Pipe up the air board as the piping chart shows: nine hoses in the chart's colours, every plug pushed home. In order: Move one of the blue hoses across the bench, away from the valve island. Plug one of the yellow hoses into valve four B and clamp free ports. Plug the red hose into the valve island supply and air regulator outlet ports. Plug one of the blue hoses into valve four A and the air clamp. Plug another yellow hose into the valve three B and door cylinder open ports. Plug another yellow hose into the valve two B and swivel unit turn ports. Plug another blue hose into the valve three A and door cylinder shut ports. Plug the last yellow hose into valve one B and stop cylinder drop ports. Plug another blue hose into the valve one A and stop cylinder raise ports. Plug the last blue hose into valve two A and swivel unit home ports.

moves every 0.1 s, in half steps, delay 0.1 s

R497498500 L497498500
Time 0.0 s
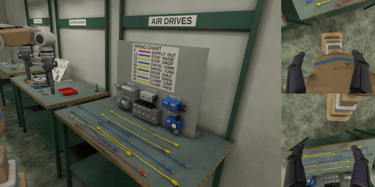C518 R396569465500600500443500582126t500426646i500574647e359513424 L338568514500600500557500418126t500575646i500426647e282512521

R497494500 L497494500e500496500
R496484499e500488503 L496484499e497486500
R496470499e500474503 L496470499e496472501
R496456499e497462506 L496458499e496460499
R497444500e490456513 L497446500e494454489
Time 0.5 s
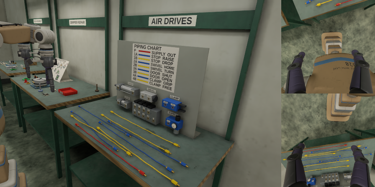C518 R395565465500600500444500583126t500426646i500574647e358511424 L338564514500600500557500418126t500575646i500426647e281509521

R497440500e491454508 L497440500e503454480
R499442499e497454503 L497442500e503454486
R499448499e500456500 L499448499e503456494
R500450500e501456501 L499452499e497452503
R497450500e501456501 L497452500e496452504
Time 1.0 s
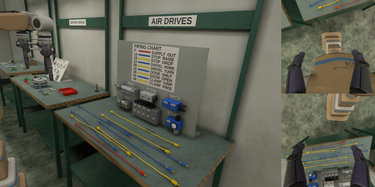C518 R395552465500600501444499583126t500426646i500574647e357498425 L338549514500600500557500418126t500575646i500426647e281496518

R497450500e501456501 L497452500e497454503
R497450500e500454503 L497450500e496452504
R497450500e503456503 L497452500e494452506
R497450500e501456504 L497452500e497454503
R499452501e503456506 L497454500e496452507
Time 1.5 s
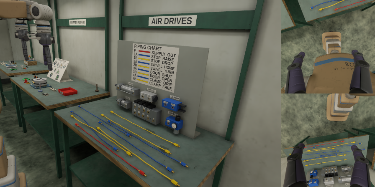C518 R395539465500600501444499583126t500426646i500574647e357486425 L338538514500600500556500417126t500575646i500426647e279483519

R499464499e511460503 L497464500e500456517
R499478499e510474502 L497478500e501472513
hold
hold
hold
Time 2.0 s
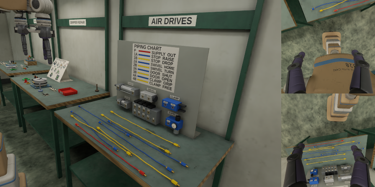C518 R396534465500600500443500582126t500426646i500574647e358478425 L338532515500600500557500418126t500575646i500426647e279475521

hold
hold
B501500500
B505498502
B510496504
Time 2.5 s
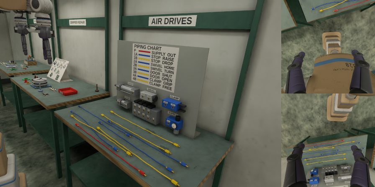C518 R396533465500600500443500583126t500426646i500574647e358478425 L338532515500600500557500418126t500575646i500426647e279475521

B516495506
B522493508
B527491511
B532489513
B538488514
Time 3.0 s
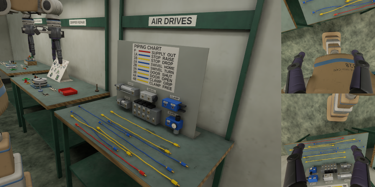C518 R406534472500600500441500581126t500426646i500574647e368478429 L347532519500600500559500419126t500575646i500426647e286475523

B541487515
B544486517
B546485518
B548484518
B550484519
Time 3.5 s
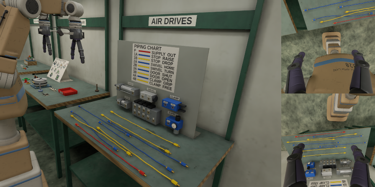C518 R425534483500600500437500578126t500426646i500574647e391478440 L364532528500600500563500422126t500575646i500426647e304475529

B549485519
B548485518
B547485518
B545485517
B544486516
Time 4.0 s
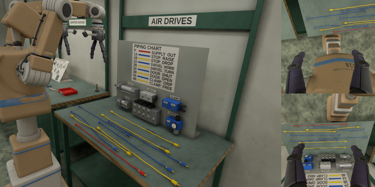C518 R450533502500600500431500573126t500426646i500574647e417478454 L386532541500600500569500427126t500575646i500426647e324475538

B539487515
B535489514
B531490512
B525492509
B520493508
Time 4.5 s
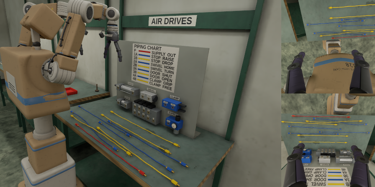C518 R467533515500600500428500569126t500426646i500574647e436478466 L401532552500600500572500431126t500575646i500426647e339475545

B514495505
B508497503
hold
hold
hold
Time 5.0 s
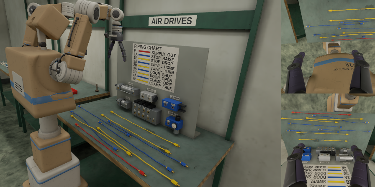C518 R471534519500600500427500568126t500426646i500574647e443478471 L405532554500600500573500432126t500575646i500426647e344475548

hold
hold
hold
hold
hold
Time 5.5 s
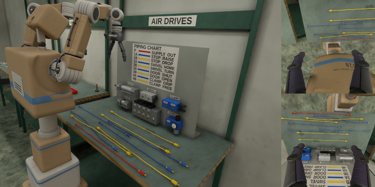C518 R471534519500600500427500568126t500426646i500574647e443478471 L404532555500600500573500432126t500575646i500426647e345475548

R499500499t500504500i500496500 L497500500500496500500t500496500i500505500
R500504500501502499500t500512500i500488500 L500504503497490500500t500488500i500512500
R503512503501502496500 L503510509494482500500t500488500i500512500
R504516504503504494500t500510499i500489499 L504514513494474500500t500490500i500511500
R506520506504504493500t500507500i500490500 L504516516494468500500t500493500i500511500
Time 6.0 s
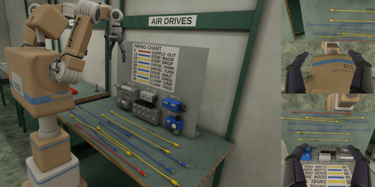C518 R472535519502600501428501569109t500437646i500562647e446478470 L405533556500600497579499439109t500563646i500438647e346475550

R507522507506504492500t500506500i500489500e538506474 L504518516493464499500t500495500i500511500
R507522507507504490500t500505500i500488500 L507520516492464500500t500495500i500511500e505512548
R507522507509506492500t500506500i500489500 L505520517490462498500t500494500i500511500e505514548
R507522507507506493500t500507500i500489500 L505520517492462500500t500493500i500511500e504516547
R507522507506506492500t500508500i500488500 L505520517492462500500t500492500i500511500e499516545
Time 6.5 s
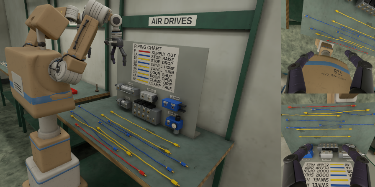C518 R475542522509599506431502573084t500446646i500546647e455480464 L407539560502600490594495467084t500554646i500453647e347478561

R508522509506504492500t500508500i500488500 L505520517492462500500t500492500i500512500e498516544
R508524509507504493500t500508500i500488500 L505520517490462498500t500492500i500512500
R507522507507506493500t500508500i500488500 L505520517493462499500t500492500i500512500
R507522507506506492500t500508500i500488500 L505520517493462499500t500492500i500512500
R508522506506506492500t500511500i500487500 L505520517492462500500t500489500i500513500e494518540
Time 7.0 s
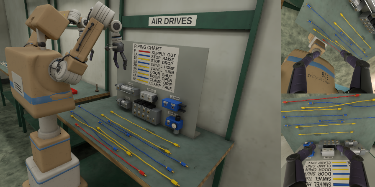C518 R477548524515598510434502576057t500458646i500531647e462482462 L409544564506599485600494498058t500543646i500468647e347482573

R507522507506504492500t500512500i500487500 L505520517490462498500t500488500i500513500e493518535
R507522507506504492500t500512500i500494500 L505518517490462498500t500488500i500506500e494522537
R507524507506506492500t500512500i500494500 L505520514492462500500t500487500i500506500
R510524507507506490500t500512500 L505520517492462500500t500487500
R508524506506504492500t500503499i500494498 L507520516493462499500t500496499i500507498
